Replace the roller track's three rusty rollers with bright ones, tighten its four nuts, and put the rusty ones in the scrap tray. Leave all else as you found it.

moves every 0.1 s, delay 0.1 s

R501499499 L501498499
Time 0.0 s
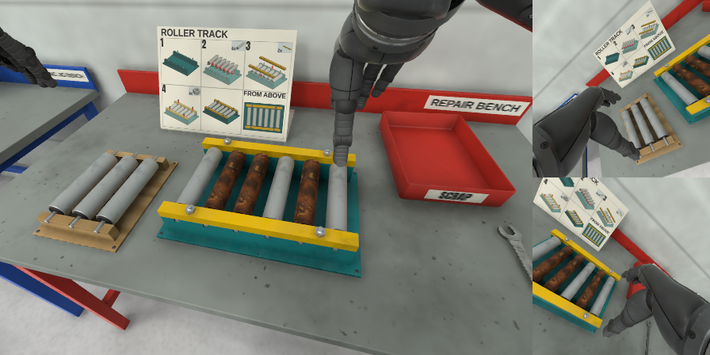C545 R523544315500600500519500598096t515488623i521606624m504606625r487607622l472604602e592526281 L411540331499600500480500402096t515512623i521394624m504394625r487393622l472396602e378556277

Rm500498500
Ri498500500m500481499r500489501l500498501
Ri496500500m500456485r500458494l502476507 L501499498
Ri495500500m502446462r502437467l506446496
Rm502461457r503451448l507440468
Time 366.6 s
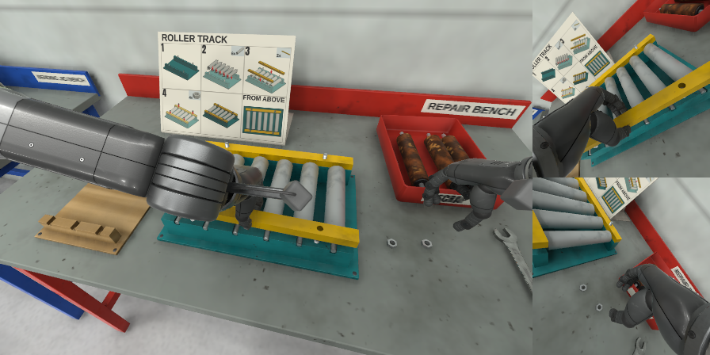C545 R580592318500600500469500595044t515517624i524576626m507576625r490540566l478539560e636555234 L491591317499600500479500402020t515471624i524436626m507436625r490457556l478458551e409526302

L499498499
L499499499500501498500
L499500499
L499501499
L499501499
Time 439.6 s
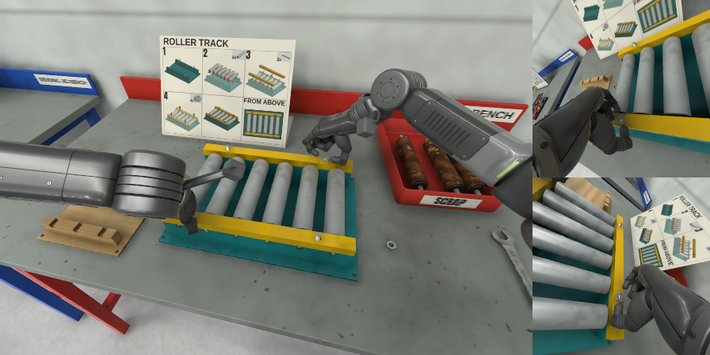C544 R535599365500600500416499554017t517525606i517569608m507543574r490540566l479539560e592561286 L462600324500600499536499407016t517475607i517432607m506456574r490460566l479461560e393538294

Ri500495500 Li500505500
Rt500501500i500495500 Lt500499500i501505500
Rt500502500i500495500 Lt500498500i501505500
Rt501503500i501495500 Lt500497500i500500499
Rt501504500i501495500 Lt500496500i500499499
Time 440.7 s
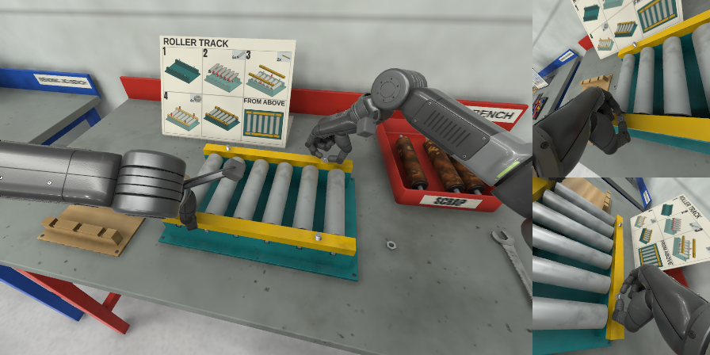C544 R535599365500600500416500554005t518532606i518559609m507543571r490540563l479539557e592561287 L462600324499600499536499407005t518468606i518440608m506456571r490460564l479461558e393539294

R500499498500528500500m500500497l501501498 L500498499500528500500m500500497r500500497e476506477
R500499498500532500500m500500497r500500497l500500498 L500498500501532500500m500500497r500500497l500500498
R500499498500533500500t500504498m500500497r500500497l500500498 L500498500501533499500m500500497r500500497l500500498
R500499498500532500500 L500499500500532499500
R500499498500532500500m500500497r500501498l500501498 L500499500500532500500m500500497r500499497l500499498
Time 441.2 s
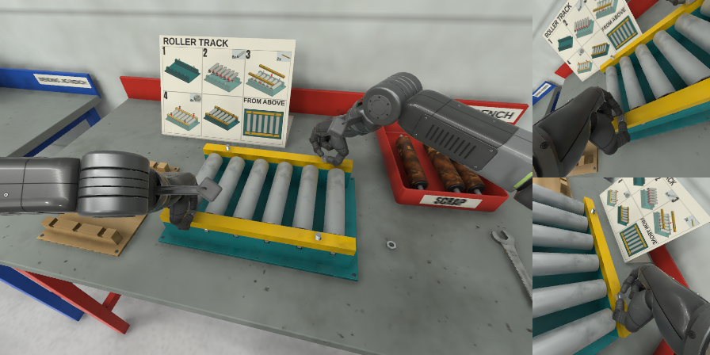C544 R535599365500600500449500586005t517532606i518560608m507543567r490540559l479540554e597556284 L461599324499600499491499400005t518468606i518440608m506456567r490460560l479460554e382542283

R500499498501532500500 L500499500501532500500
R499499498501532500500 L500499500501532499500e488505481
R499499498500533500500m500501499r500501499l500501499 L500499500500533499500m500499498r499499499l500499499
R499499498500533500500 L500499500500532500500
R499500497500532500500e478495511 L501499500500532500500
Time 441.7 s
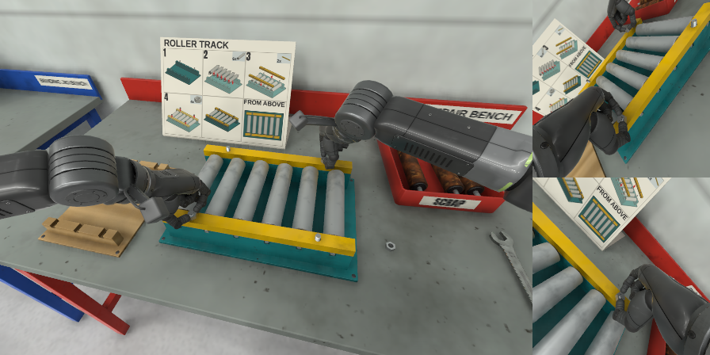C544 R535600365500600500504500600005t517532606i518560608m507544564r490541557l479541552e593554287 L461600325499600500438499422005t518468606i518440608m506456563r490459557l478459552e375547273

R499500497500532500500t501503498m500501499r499501499 L501499500500532500500r500498499
R498500497499533500500 L501499500500533499500
R498499497499532499500 L501499500500532499500e506497511
R498499498500532499500 L501499500500532500500
R498499498500532500500e465499509 L501499500500532500500
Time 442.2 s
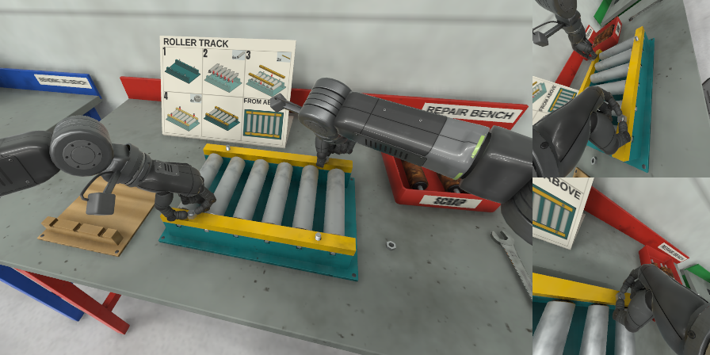C544 R535599365500600500559500581005t517533606i518561608m507545562r490542556l478542551e581551291 L462599326500600500405500469005t518468606i518440608m506455562r490457556l478458551e376547275

R498499498500532500500 L501499500500533500500
R498499498500526500500 L501499500500527500500
R498499498500515500500 L501499500500514500500
L501499500499504500500
hold
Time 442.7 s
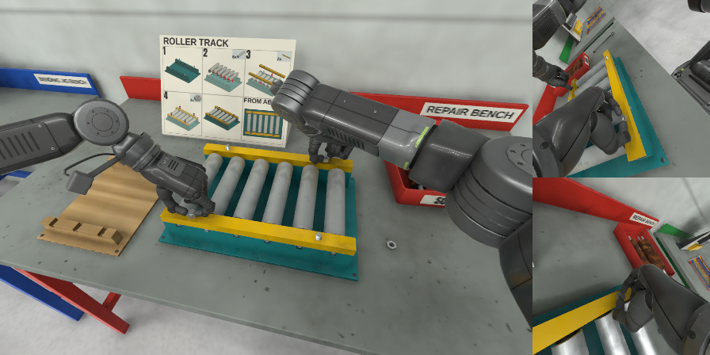C544 R535599365500600501589500545005t517533606i518561609m507545562r490542556l478542551e567552294 L462599326500600501401500515005t519468606i518440608m506455562r490457556l478458551e381546282

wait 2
R501499499500500500500
hold
Ri502491495r500501499
hold
R500499499t500502499i501494497 Lt499496498i501504498
Rt500501500i500499500r500499500 Lt500499500i500501500
Rt500499500i500501500 Lt500501500i500499500
Rt500498500i500502500 Lt500502500i500498500
Rt500497500i500502500 Lt500503501i500498500
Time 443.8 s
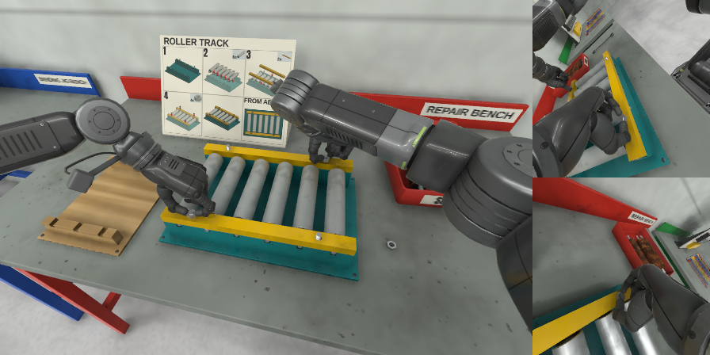C544 R535599365500600501589500545006t517533606i518561609m507545562r490542556l478542551e567552294 L462599326500600500401500516006t519468607i518439608m506455562r490457556l478458551e382546283

Rt500497500i499503500 Lt500503500i500497500
Rt500493501i499507499m500499503r500499502l500499501 Lt499506500i499493500m500501503r500501502l500501502
Ri499507499m500499506r500499504l501497503 Lm500501507r500504503l500501504
Rt500497500l501498505 Lt499503500i499495500m500502507r500501505l500501503
Rm499500506r500499506l500499503 Lt499501500m500500506r500501503l501502503
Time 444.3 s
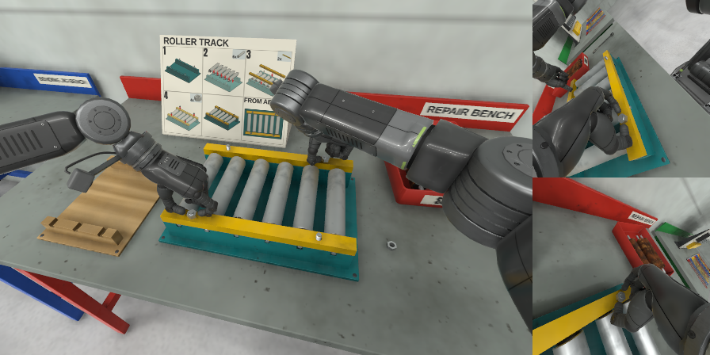C544 R535599365500600501589500545017t517525607i517568608m507544566r490541558l478540552e567552294 L462599326500600500401500516016t518475607i517432608m506456566r490459558l478459553e382546282

R501499499500495500500m499500506l500500502 L501499498500495500500m500500505r500500502l501502503
R500499499500479500500r500500504l500500502 L500499498500480500500r500499504l501501503
R500499499500465500500r500500502 L500499498500466501500m500500502r500499504
R501498499500459500500r500500502l500500502 L500498499501460501500r500500502l500500502
R501499499500459500500e537499490 L500498499501459500500r500501501
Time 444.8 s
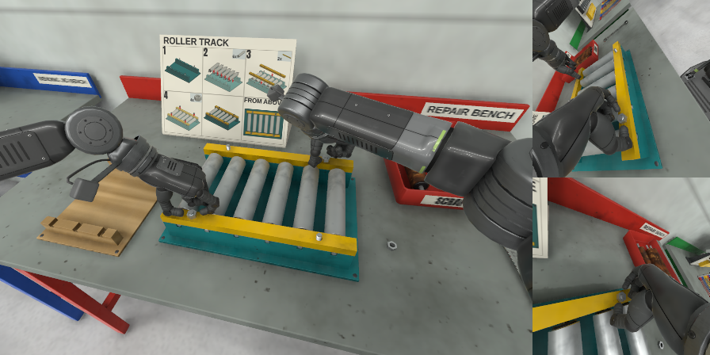C544 R535599365500600501574499567018t517525606i517570608m506544573r490540565l478539557e575552293 L462600326499600499401499490018t517476607i517430608m506457574r490459564l479461558e379546278

R501500500500459500500m500500501l501500502 L500498498500459500500r500501501
R500499501500459501500i500499500 L500499498500459500500e497497494
R501498501500459501500 L500498499500458500500r500500501
R501498500500459501500 L500498498500458500500
R501500499500458501500 L500499498500458500500
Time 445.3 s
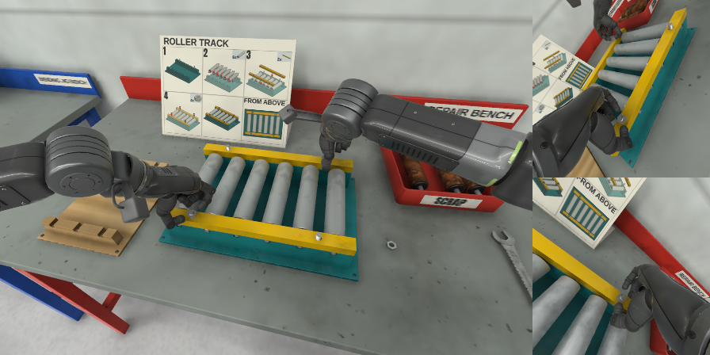C544 R534599365500600500517500599018t517525606i517570608m506544574r490540566l479539559e592553287 L461600325499600499428499431018t517476607i517430608m506457574r490460565l478462559e376546273

R501499501500459501500 L501499499501458500500e517488525
R501499500500460501500 L501499499501459501500
R500499500500459500500 L500498499500458501500
R500499500500458500500 L501498498499458501500e535485537
R499499500501463501500 L501499498500463501500
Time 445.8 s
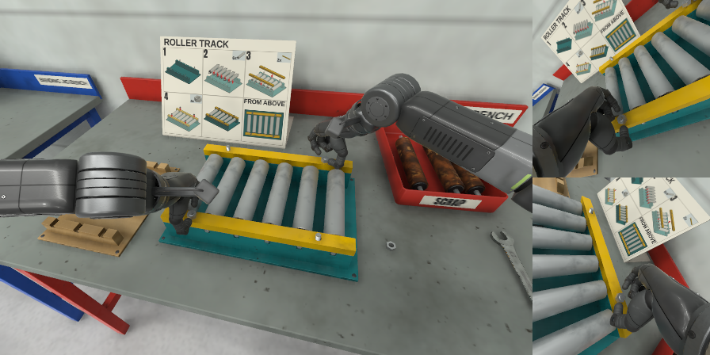C544 R535599365500600500446500584017t517525606i517570608m506544574r490540566l479539559e596558285 L461600324500600500494500400018t517476607i517430608m506457574r490460566l478462559e384541286

R500498499501478501500 L501499499500478501500
hold
hold
L500499498
hold
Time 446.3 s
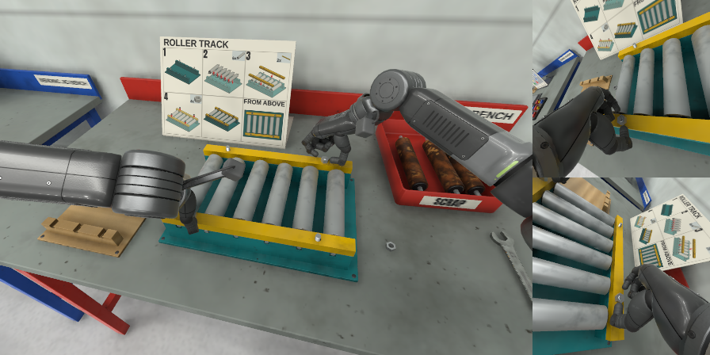C544 R534599365499600500416500554017t517525606i517570608m506544574r490540566l479539559e592560287 L462600324500600499536499407018t517476607i517430608m506457574r490460566l478462559e393538294

Rt500504500i501496500 Lt500496500i500504500
Rt500505500i501495500 Lt501495500i501505500
Ri501495500 Li501506500
Ri500495500 Lt500498500i501506500
Rt500501500i500495500 Lt500499500i501505500
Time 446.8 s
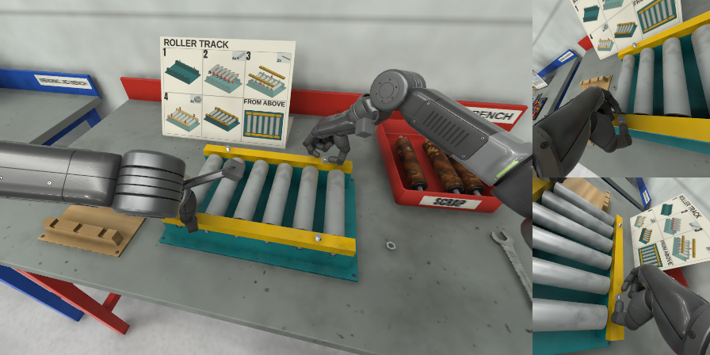C544 R534599365500600500416500555010t517529606i518564608m506544574r490540566l479539559e592560287 L462600324500600499535499406010t518471607i518436608m506457574r490460566l478462559e393538294

Rt500502500i500495500 Lt500498500i501506500
Rt500498500i501495500 Lt500497500i500503500
Ri501495500 Lt500496499i500500499
Ri501494500
Rt500501500i500499499 Lt500499499i500504498
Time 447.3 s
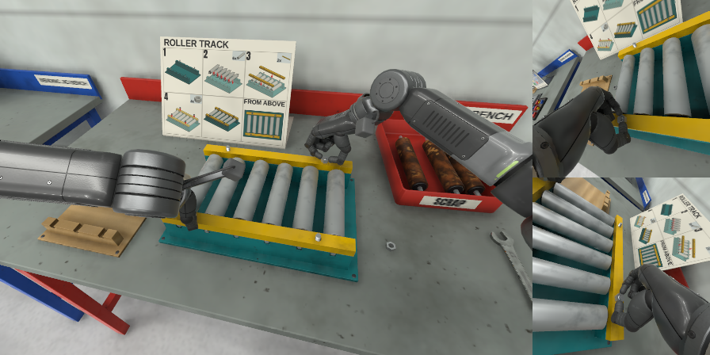C544 R534599365500600500416500555008t517528606i519558609m506544574r490540566l479539559e592560287 L462600324500600499535499406005t518468607i518439608m506457574r490460566l478462559e393538294

Rt500504499i500497497m500500499r500500499l500500499 Lt500497498i501507497m500500498r500500498l501499498
Rt501506498i501496496m500500497r500500497l500500497 Lt500495497i501508497m500500497r500500497
Ri501495497 Lm500500497r500500497l501499497
Ri501493496m500500497r500500497l501500497 Lm500500497r500500497
R500500499500503500500m500500497r500500497 L501499499500504500500m500500497r500500497l500500498
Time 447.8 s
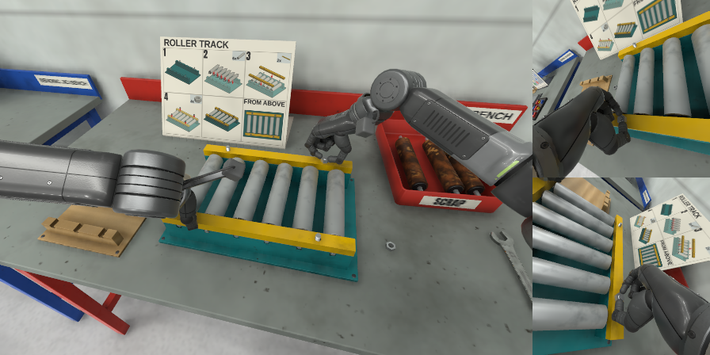C544 R535599365500600500416500555005t518531607i519559608m506544571r490540563l479539557e592560287 L462600324500600499535499406005t518468607i518440608m506457571r490459563l479460556e393538294

R500500499500515500500t500504497m500500497r500500497l501501498 L501499499500515500500m500500497r500500497l500500498
R500500499500526500500m500500497r500500497l500500498e514492494 L500499499500526500500
R500500498500532500500 L500499499500532500500m500500497r500499497l500499498e473508473
R500500498500533500500m500500497r500501497l500500498 L500499499500532500500
R500500498500533500500 L500499500501532500500m500500497r500499498l500499498
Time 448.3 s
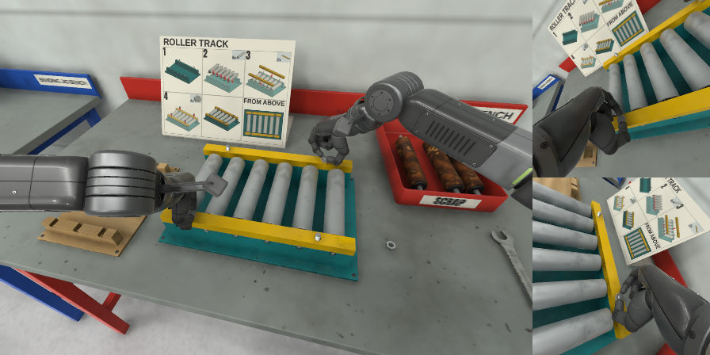C544 R535599365500600500442500581005t518531607i518559608m506544567r490540559l479539554e596557285 L461600325499600499499499400005t518468607i518440608m507457566r490459559l479460553e385541287

R500500498501532500500t499503497m500500497l500501499 L500500500501532500500
R500500498500532500500 L500500500500532500500m500499498r500499498l500499498
R500500498500532500500m500501498r500501499l500501499 L500500500500532499500
R500500497500533500500 L500500500500533499500
R499500497500533500500 L500500500500533500500
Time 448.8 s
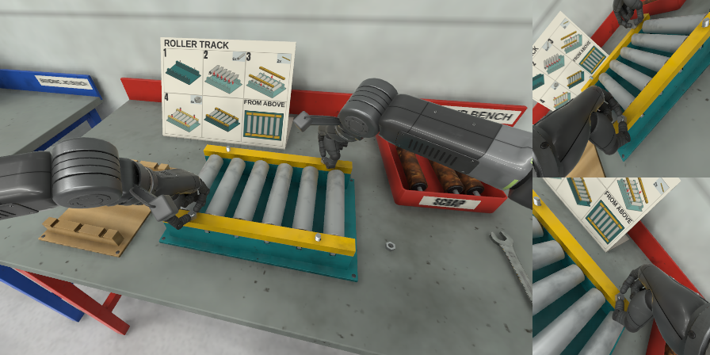C544 R535600366500600500490500599005t517532607i518559608m506544563r490541557l479540552e595553286 L461600325499600500449499414005t518468607i518440608m507456563r490458556l478458551e376546275

R499500497500532500500r499501499l500501499e479494511 L500500500500532500500
R499500497500532500500 L501499500500532499500e500499502
R499500498500532500500 L501499500500532499500
R498500498499532500500 L501499500500532500500
R498500497499532500500 L501500500500532500500
